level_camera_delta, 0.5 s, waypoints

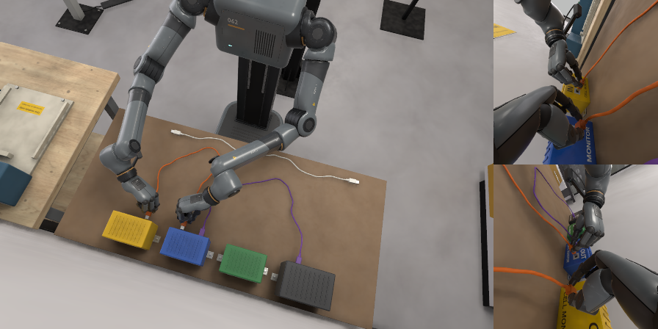R -291 1023 228, -5 84 -53, 85 -25 -47, 4, tips 14 31 123, 24 58 125, 6 45 63, -14 43 56. L -162 1021 194, -24 81 -53, 96 28 -2, 3, tips 15 -33 123, 25 -60 125, 6 -45 63, -14 -43 56. Base. Camera 1085, 5 93 37, 100 -5 0

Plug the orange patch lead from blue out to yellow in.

R498499492501500499496t503509498i499490496m500500500r500500500 L497501492501496500497t502490497i499509497m500500500r500500500 B500500500
